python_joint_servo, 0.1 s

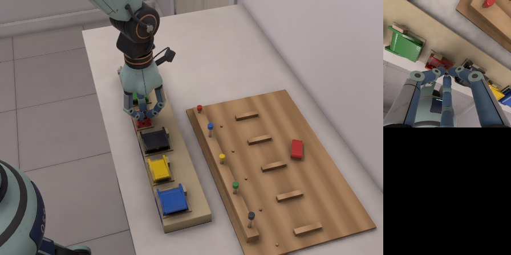R joints -24 15 126 -6 32 115, 331 156 75, 0 0 -100, 7 -100 0, 8, tips 0 -13 146, 10 6 146, -10 6 145. Torso joints 280. Base. Camera 273 -580 794, 16 67 -73, 97 -23 0
arm.servo_j([-0.424, 0.258, 2.204, -0.103, 0.564, 2.009])
arm.gripper.move(0.008)
arm.move_thumb(0.000, -0.013, 0.146)
arm.move_index(0.010, 0.006, 0.146)
arm.move_middle(-0.010, 0.006, 0.145)
torso.move(0.280)
base.move(0.000, 0.000, 0.000)

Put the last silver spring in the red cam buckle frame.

arm.servo_j([-0.430, 0.270, 2.215, -0.104, 0.545, 2.025])
arm.gripper.move(0.000)
arm.move_thumb(0.000, -0.010, 0.145)
arm.move_index(0.008, 0.004, 0.145)
arm.move_middle(-0.008, 0.005, 0.144)
